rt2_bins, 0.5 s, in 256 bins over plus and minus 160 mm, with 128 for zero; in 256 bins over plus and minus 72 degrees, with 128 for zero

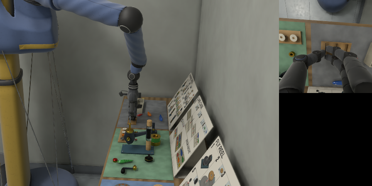R 601 -269 55, 0 0 -100, 29 96 0, 0, tips 0 -11 176, 15 9 178, -15 9 178. Camera 170 -2038 811, 24 92 -32, 97 -25 3

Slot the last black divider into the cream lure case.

0 128 128 140 128 128 128 255 128 128 128 128 127 128 128 127 128
